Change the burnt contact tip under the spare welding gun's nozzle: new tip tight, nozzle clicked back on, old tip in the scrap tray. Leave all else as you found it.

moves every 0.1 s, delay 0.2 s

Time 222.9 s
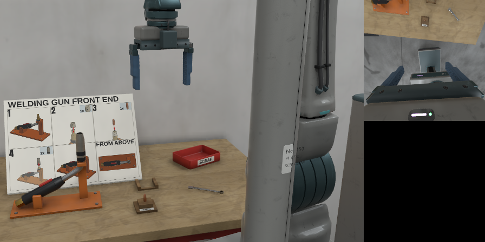C516 R490543473500600500590500544110e543470404

hold
B505500494
B517500479
B532499460
R501501504 B543498445
R501501503 B546498442
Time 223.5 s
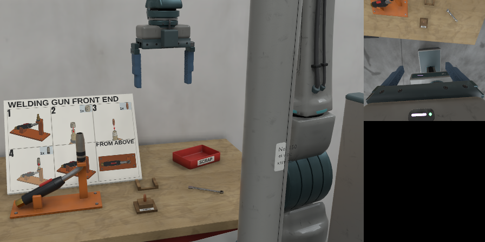C516 R492543481500600501592500539110e541470410

B540498452
B526499469
hold
R500499496
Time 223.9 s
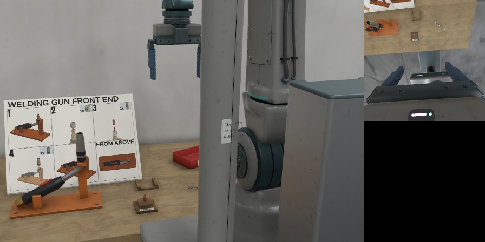C516 R499543505500600500597500526110e538470426

hold
hold
R500500502
hold
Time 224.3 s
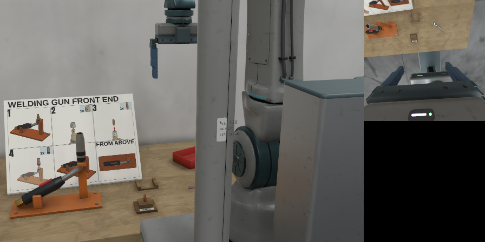C516 R499543504500600500597500526110e538470426

hold
hold
R491504503500496500460
R480509505500492500460
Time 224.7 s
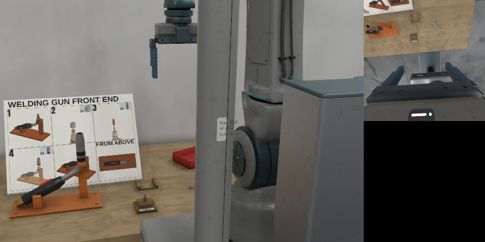C516 R499543504500600500597500526110e538470426

R467515509500488500460
R460518511500485500476
R455520512500482500500
R453521512500481500500
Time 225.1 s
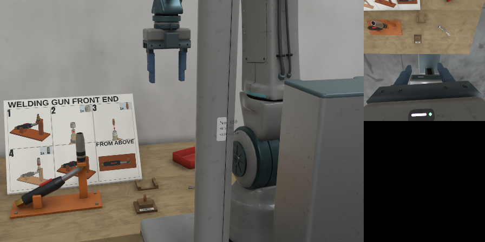C516 R485549507500600500590500543046e534470434

R451521513500481501500
R451521513500481501500
R452521513500481501500
R452521513501481500500
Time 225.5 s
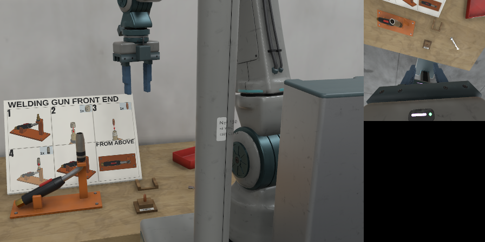C516 R467557511500600500577500564046e524474449

R452521513501481500500
R452521513500482501500
R452521513500482501500
R454522513500482501500
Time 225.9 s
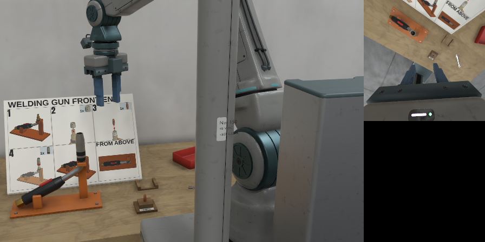C516 R444567516500600499555500584046e512481463

R460524511501484501500
R470525508501488500500
R483522504500493500500
R493519502
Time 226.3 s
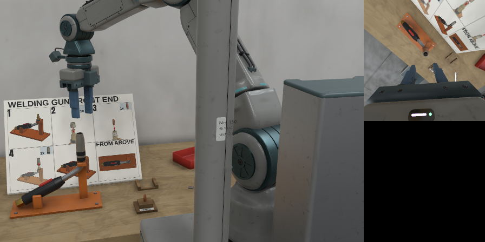C516 R429577519501600500536500593046e501492473

R499513501
R501508500
hold
R500502500
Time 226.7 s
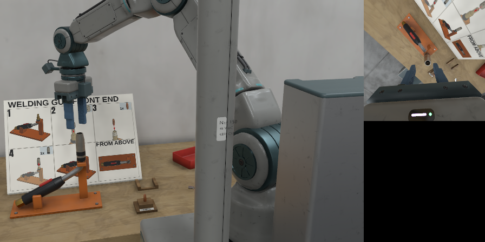C516 R428582519500600500535500593046e498494475

hold
hold
hold
hold
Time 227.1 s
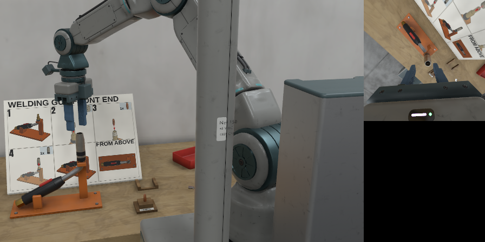C516 R428582519500600500536500593046e498494475

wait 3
R502506504
R503513506
R503519507
R502520505
R501521503
R501522501
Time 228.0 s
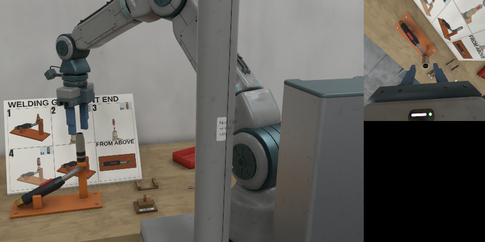C516 R429588522500600500536500593046e497497477

R500519500
R500515499
R500509499
hold
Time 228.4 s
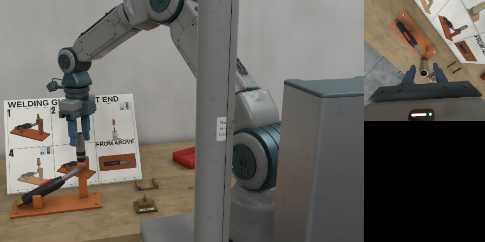C516 R429596522500600500536500593046e496499479

hold
R500499500501500500460
R500499501501500500460
R500500500500500500469
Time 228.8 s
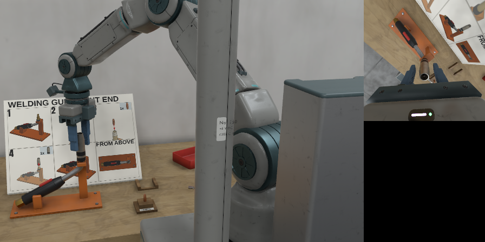C516 R429598522500600500536500593045e495499479

hold
hold
hold
R500496500
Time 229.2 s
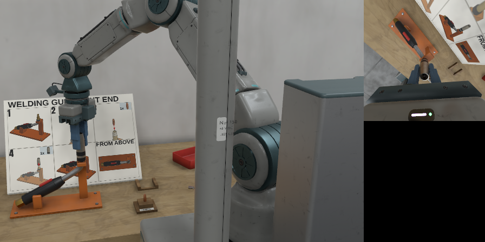C516 R429598522500600500536500593024e495500479

R500492500
R500486500
R501480500
R501471500
R501466500
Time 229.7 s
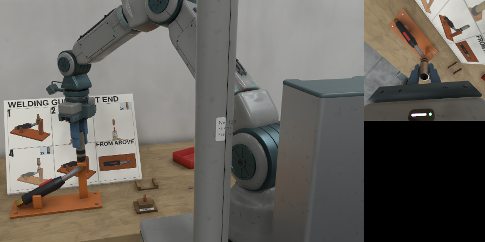C516 R429592522500600500536500593024e496498478

R500464500
R501465500500499500500
R507473504500496500500
R515486509500493500500
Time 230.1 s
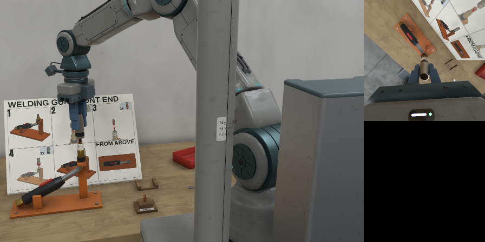C516 R429578522500600500535500594024e499494475

R525503517500489500500
R531517521500486500500
R531533520500485500500
R526544517500487500500
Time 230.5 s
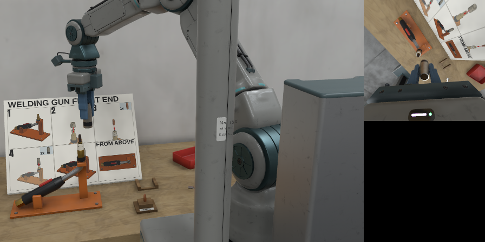C516 R438579528500600500521500598024e504493477

R520551513500490500500
R517553511500492500500
R515554510500493500500
R514554510500493500500
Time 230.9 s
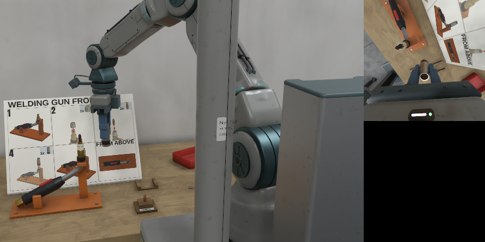C516 R447602535500600500504500600024e506498485

R515553510500493500500
R515552509501493500500
R511545507501495500500
R506537504500497500500
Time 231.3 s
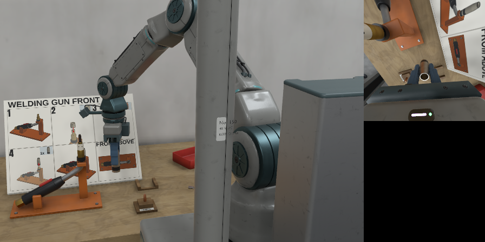C516 R453624539500600500494500600024e505508494

R502524502
R501515501
R500509500
R500508499
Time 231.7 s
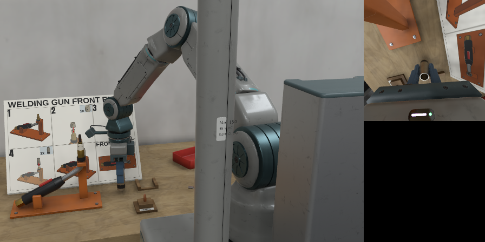C516 R454633540500600500493500600024e504514498

R500505500
hold
hold
R500501500500500500520
hold
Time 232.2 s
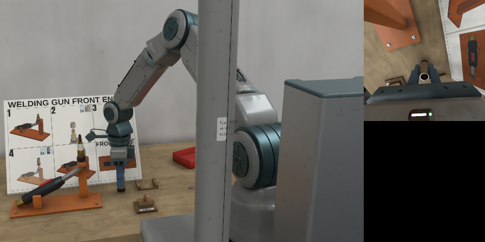C516 R454635540500600500493500600024e503516499

hold
hold
R500493500
R500482500
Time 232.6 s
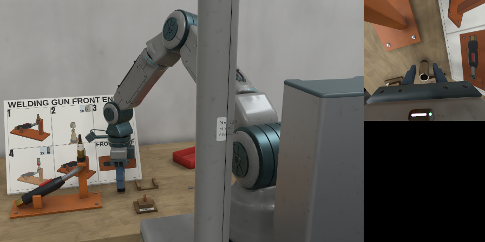C516 R454635540500600500493500600044e503516499

R502470500
R504463499
R512468500500502500482
R524482500500505500500
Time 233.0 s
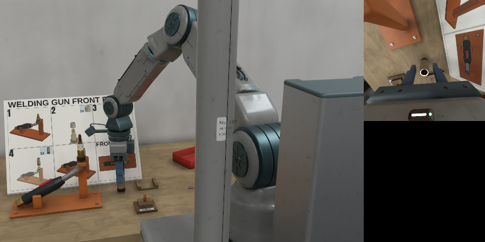C516 R455625540500600500493500600044e506509495

R539495500500507500500
R551502500500509500500
R557505500500510500500
R559507500500511500500
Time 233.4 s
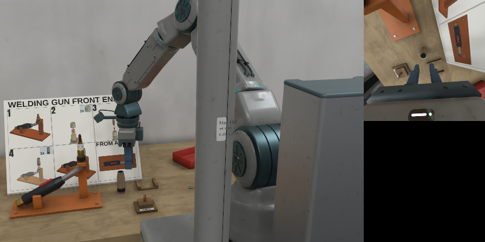C516 R469620541500600500502500600026e514502493

R559507500499511500500
R559507499499511500500
R559506500500511500500
R559506500500510500500
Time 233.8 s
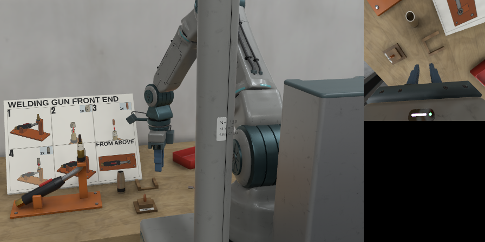C516 R493623542500600500518500598026e526499493

R556507500500510500500
R552508500500510499500
R540512500500507499500
R524517500500504500500
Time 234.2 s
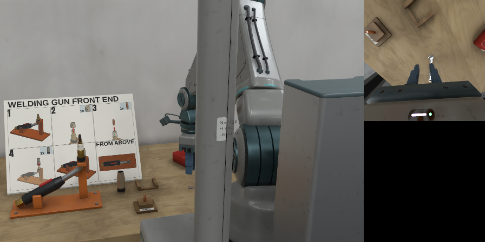C516 R513626543499600500530500595026e537497493

R510518500500502500500
R503513500
R500507500
hold
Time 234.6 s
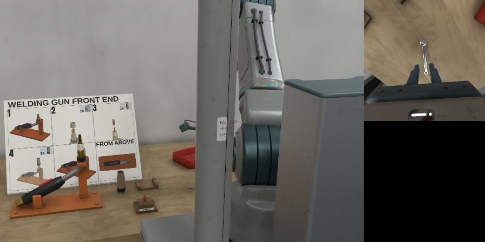C516 R523632543500600500535500594026e540501496

R501502500
hold
hold
hold
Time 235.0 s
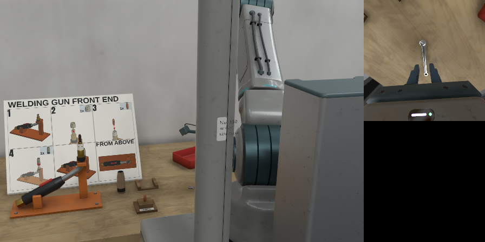C516 R523633543500600500535500594026e539501497

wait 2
R504507499
R508515498
R508518498
R505516498
R502511499
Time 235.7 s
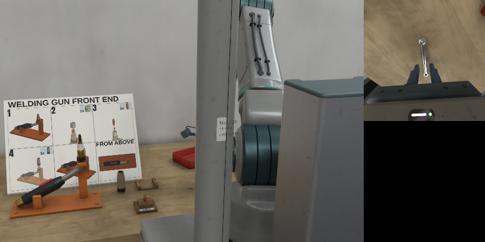C516 R525637543500600500535500594026e540504499

R501506500
R500503500
R500503500
hold
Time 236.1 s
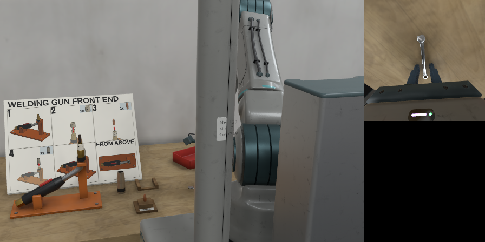C516 R526641542500600500535500594026e540506501

hold
R500500500
R500499500500499500474
hold
R500499500500500500500
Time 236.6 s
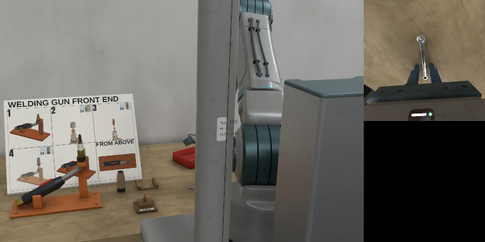C516 R526642542500600500535500594021e540506501

hold
hold
hold
R500492500
R498483500
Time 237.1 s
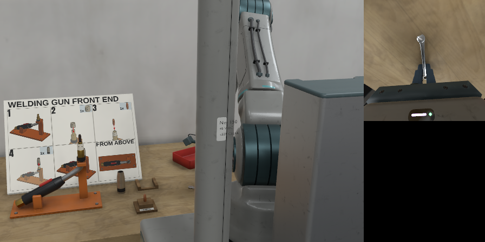C516 R526641542500600500535500594008e540506501

R489473499500503500500
R477469497500506500500
R463469496500510500500
R453471495500513500500
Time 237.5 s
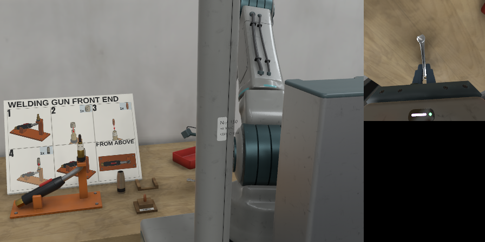C516 R521632542500600500539500592008e538500495

R449472496499514500500
R448472495499514500500
R449472495500514500500
R449472495500514500500
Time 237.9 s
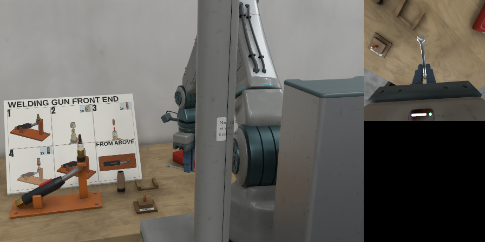C516 R501620539500600500556500583008e526494488

R449472495500514501500
R449472496500514501500
R449472496500514500500
R448472495500514500500
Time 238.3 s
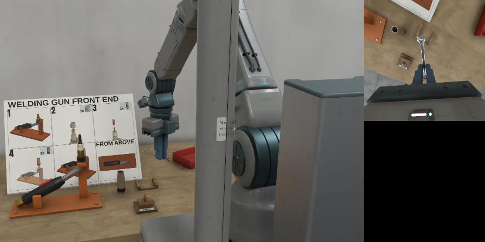C516 R478607536500600500573500568008e516491481

R448472495500514500500
R449472495500514500500
R449472496499514500500
R449472496500514501500
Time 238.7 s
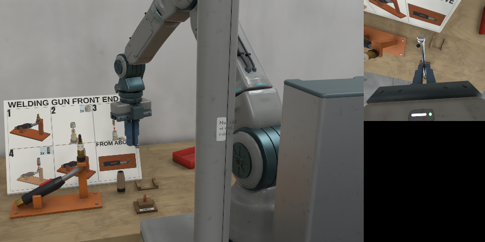C516 R459597533500600500584499554008e507491476

R449472496500514501500
R450473495500513500500
R456478496500512500500
R464485497500510500500
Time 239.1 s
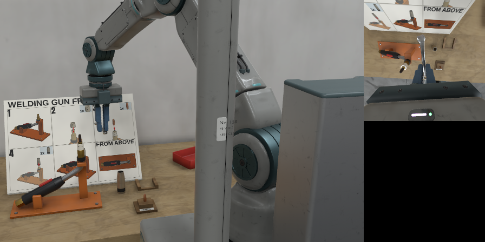C516 R436584530500600500594500535008e497494473

R477498498500507501500
R487509499
R495513500500501500500
R499509500
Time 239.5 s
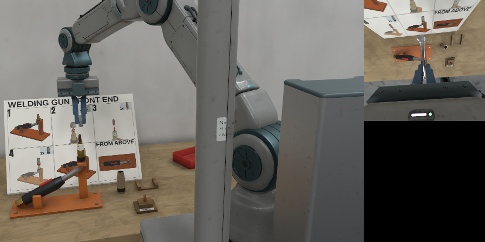C516 R427584529500600500596500527008e491498473

R501505500
hold
hold
R500500500
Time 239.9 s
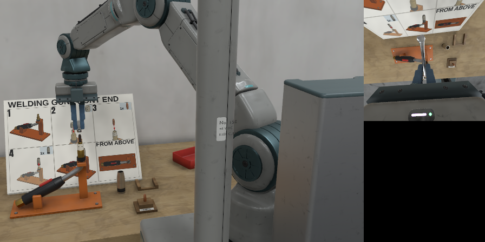C516 R427586529500600500596500526008e490499474

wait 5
R500501500
R500503500500501500500
R501505501
R501505501
R500505500
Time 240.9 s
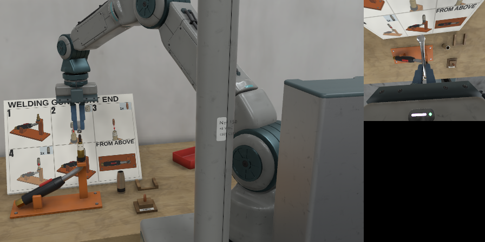C516 R427587529500600500597500526008e490500474

R500505500
R500505500
R501504500
R500503500
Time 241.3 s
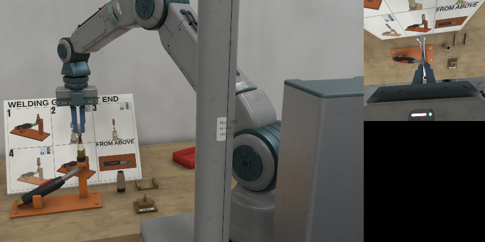C516 R427589529500600500597500526008e489500474

R500502500
R500502500
R500503500
R500503500
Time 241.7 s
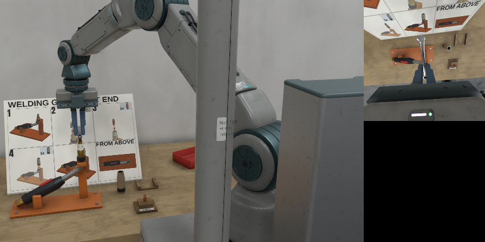C516 R427591529500600500597500526008e489501475

R500504500
R500503500
R500502500
hold
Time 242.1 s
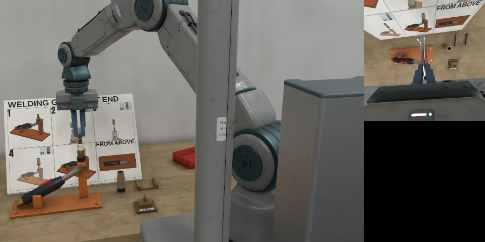C516 R427592529500600500597500526008e489501475

hold
R499500500500496500500
R498500499500491500500e504501504
R497500499500487500500
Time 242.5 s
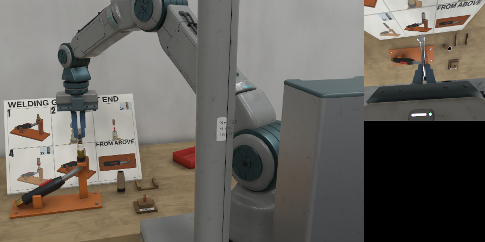C516 R427592529500600500596500529008e489501475

R497500499500486501500
R496500499500484501500
R496500498500483500500
R496500498500481500500
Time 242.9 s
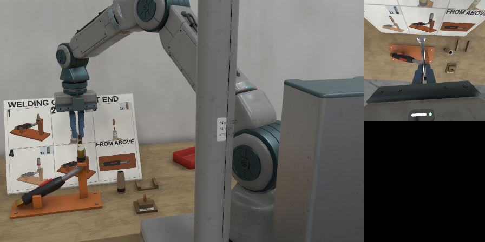C516 R425592528500600500588500548008e490502477

R496500497500480500500
R495500496500479500500
R495500496500479500500
R496500496500479501500
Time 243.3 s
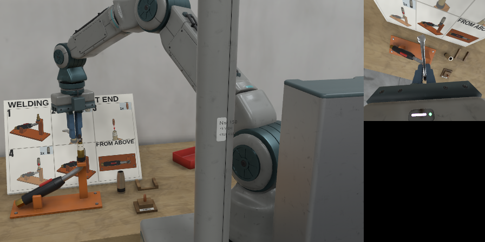C516 R424592527500600500571499570008e490502478

R496500496500480501500
R497500496500483500500
R498500497500486500500
R499500498500491500500
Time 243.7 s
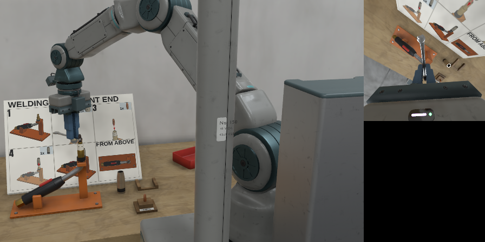C516 R423592526500600500552500585008e490503478

hold
hold
R501499501500503500500
R501498501500504500500
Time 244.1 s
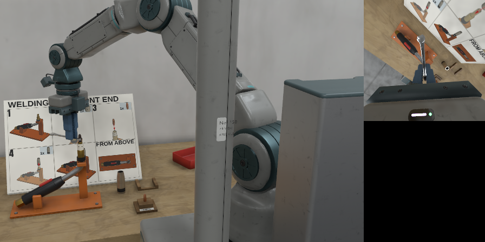C516 R422592525500600500545500589008e491503479

R501495501500504500500
R500491501500503500500
R500486500
R501483500
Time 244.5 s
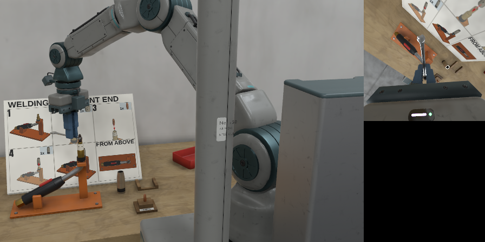C516 R422590526500600500550500587008e491502478

R505479501
R512478502
R523489503500499500500
R534504503500498500500
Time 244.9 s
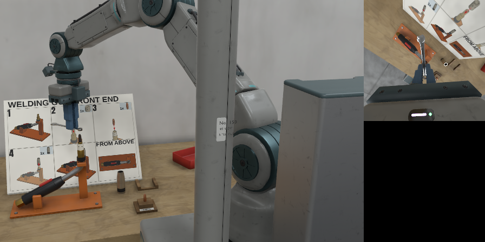C516 R424583526500600500550500586008e493499477

R544518505499498500500
R549525506499498500500
R552528506500498500500
R552527505500498500500
